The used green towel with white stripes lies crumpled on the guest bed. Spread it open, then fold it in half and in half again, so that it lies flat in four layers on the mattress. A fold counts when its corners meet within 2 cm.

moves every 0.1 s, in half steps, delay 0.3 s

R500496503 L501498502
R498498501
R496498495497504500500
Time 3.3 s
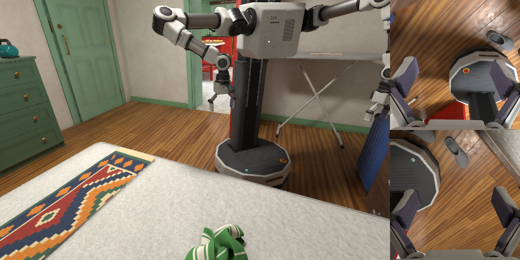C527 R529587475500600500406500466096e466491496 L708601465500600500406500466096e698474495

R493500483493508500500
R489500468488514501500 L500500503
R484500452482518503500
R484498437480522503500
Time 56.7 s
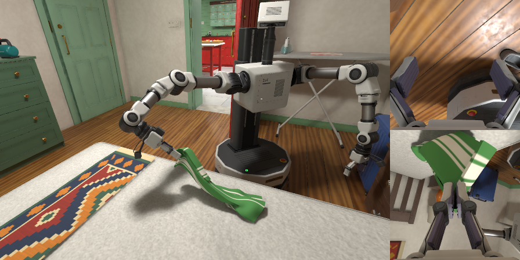C527 R477612415576565493486526596003e475555484 L708680465500600500406500466096e698553495

R453548527467502489500
R451550528464502492500
R453550530463502497500
R454550529462502503500
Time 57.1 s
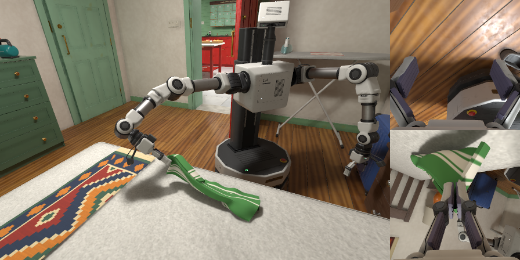C527 R466623420577562485487539591003e472563487 L708679466500600500406500466096e698553495

R458544524460502507500
R461540521460502510500
R467534519460502513500
R471528519462502513500
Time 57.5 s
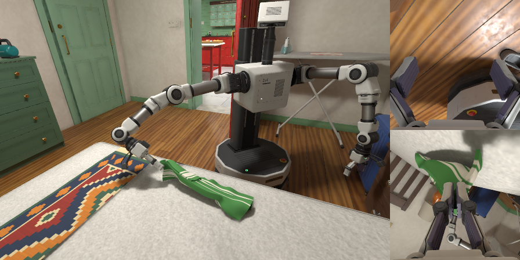C527 R457634425578555470488560579003e470572489 L708679466500600500406500466096e698553495

R484514512474502509500
hold
hold
R502496503
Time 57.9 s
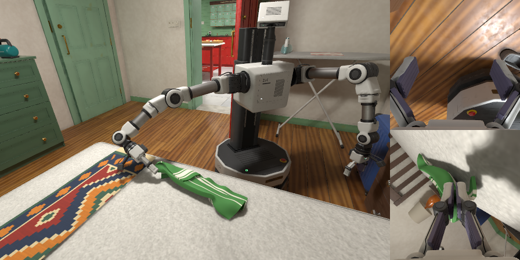C527 R450641429573551455484578561003e468577493 L708679466500600500406500466096e698553495

hold
R502496503498500501500
hold
hold
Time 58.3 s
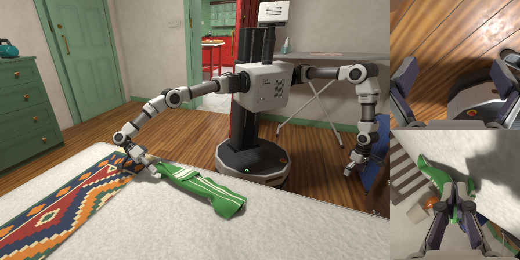C527 R450641429573550454483579559003e468577494 L708680465500600500406500466096e698553495

hold
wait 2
R507494502
hold
hold
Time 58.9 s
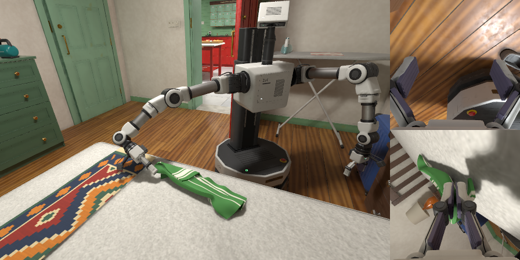C527 R450641428573551453483579559003e467577494 L708680465500600500406500466096e698553495

hold
R504494502500500500540
R504494502500500500540
R502494503500500500539
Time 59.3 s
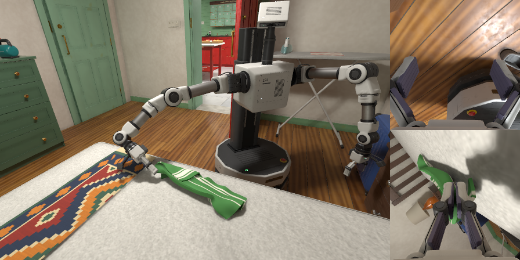C527 R450641428572551453483579559003e467576495 L708680466500600500406500466096e698553495

hold
hold
hold
hold
